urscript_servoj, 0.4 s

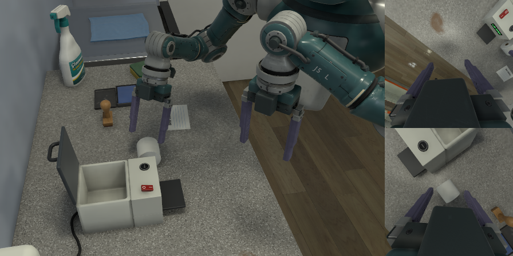R joints -20 31 28 130 42 -96 -2, 261 -337 1006, 36 3 -93, 7 -100 0, 80. L joints 78 5 -65 97 80 -115 87, 295 -2 1156, 0 0 -100, 0 -100 0, 80. Torso joints 712. Camera 838 197 1647, -64 -44 -63, -56 83 0
servoj([-0.3488, 0.5335, 0.4803, 2.2651, 0.7327, -1.6782, -0.0392]) # right
rq_move(1) # right
servoj([1.3669, 0.0937, -1.1275, 1.6909, 1.4019, -2.0091, 1.5134]) # left
rq_move(0) # left
set_torso([0.712])

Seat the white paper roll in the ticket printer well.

servoj([-0.2554, 0.5390, 0.3732, 2.2797, 0.6149, -1.8117, 0.2630]) # right
servoj([1.3684, 0.0928, -1.1260, 1.6898, 1.4035, -2.0100, 1.5136]) # left
